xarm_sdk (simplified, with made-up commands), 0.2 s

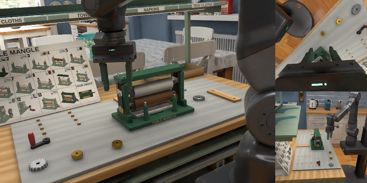R 395 205 971, 0 -1 -100, 63 78 -1, 56. Base. Camera -240 480 1184, 84 -44 -32, -49 -87 -7
arm.set_servo_cartesian([394.8, 204.9, 970.8, -179.7, 0.2, 141.3])
arm.set_gripper_position(430)
base.move(0.0, 0.0, 0.0)

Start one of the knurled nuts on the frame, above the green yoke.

arm.set_servo_cartesian([392.8, 212.9, 945.1, -179.9, 0.3, 150.6])
base.move(0.0, -0.2, 0.0)
